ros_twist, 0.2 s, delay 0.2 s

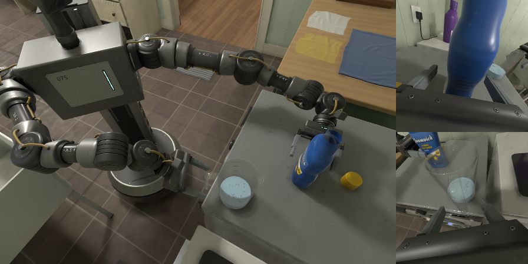R 586 310 85, 33 72 -61, 91 -43 0, 80. L 627 657 92, 70 -68 -21, -69 -72 1, 110. Camera 834 267 721, -56 10 -82, 28 96 -7

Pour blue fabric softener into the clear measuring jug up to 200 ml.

right_twist: {linear: {x: -0.047, y: -0.096, z: 0.114}, angular: {x: 0.00, y: 0.00, z: 0.00}}
right_gripper: {position: 0.080}
left_twist: {linear: {x: -0.110, y: 0.116, z: 0.070}, angular: {x: 0.06, y: 0.00, z: 0.37}}
left_gripper: {position: 0.110}
